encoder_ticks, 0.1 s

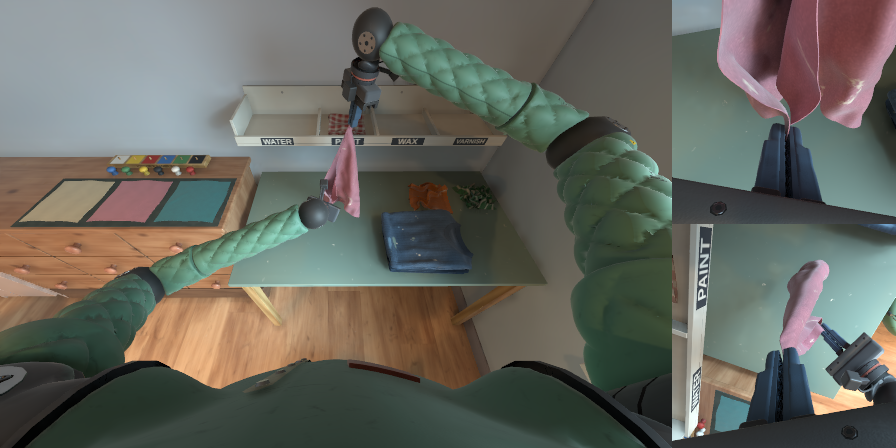R joints 81 34 -70 105 81 -96 128, 782 -50 1282, 14 13 -98, -85 -49 -19, 2. L joints 36 34 -63 121 6 -75 44, 709 29 995, 74 -17 -65, -38 -91 -19, 2. Torso joints 869. Base. Head 0 52. Camera 141 0 1621, 61 0 -79, 0 -100 0
2965,2432,1254,3243,2967,955,3508,2,2453,2439,1331,3421,2115,1195,2548,2,869,0,0,2048,2048,2638

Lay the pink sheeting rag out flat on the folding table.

2959,2436,1260,3238,2977,970,3431,1,2486,2474,1326,3427,2201,1216,2472,0,869,0,0,2048,2048,2638
